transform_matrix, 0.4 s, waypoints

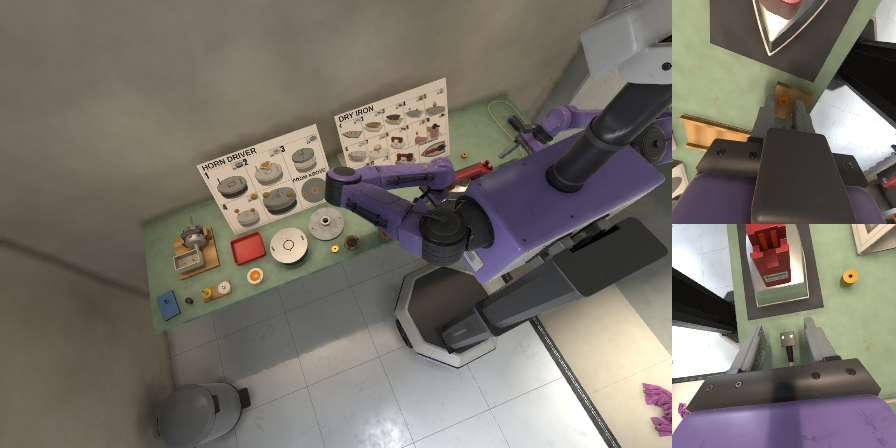R 320 -283 72, 5 61 -79, 100 -7 0, 54. L 305 52 49, 0 0 -100, -100 -10 0, 28. Base. Camera -103 511 1108, 42 -11 -90, -42 -90 -9
right matrix: 0.054 0.998 0.046 0.320 0.786 -0.071 0.614 -0.283 0.616 0.003 -0.788 0.072; gripper: 0.054
left matrix: 0.099 -0.995 -0.001 0.305 -0.995 -0.099 -0.003 0.052 0.003 0.001 -1.000 0.049; gripper: 0.028
base: 0.000 0.000 0.000

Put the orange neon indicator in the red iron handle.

right matrix: 0.053 0.997 0.047 0.319 0.790 -0.071 0.609 -0.283 0.611 0.005 -0.791 0.072
left matrix: 0.098 -0.995 -0.004 0.305 -0.995 -0.098 0.002 0.052 -0.003 0.004 -1.000 0.031
base: 0.000 0.000 -0.001
